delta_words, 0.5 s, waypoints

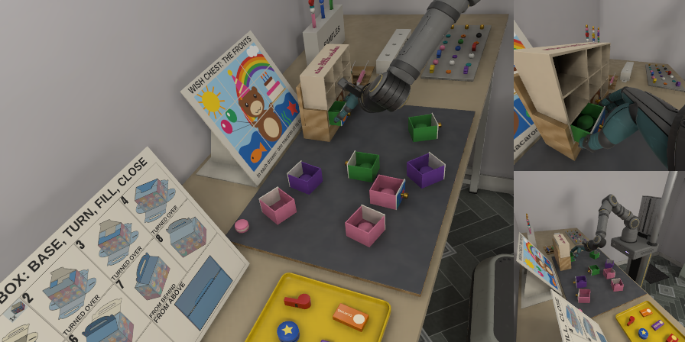R 98 598 967, -63 71 31, 43 -1 90, 48, tips 12 5 105, 18 65 106, 3 65 106. Base. Camera 677, -12 61 79, 98 19 0

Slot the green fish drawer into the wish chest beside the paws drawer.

R left 5 away 3 tipaway 0 close 15t501505500i500497500m500498500
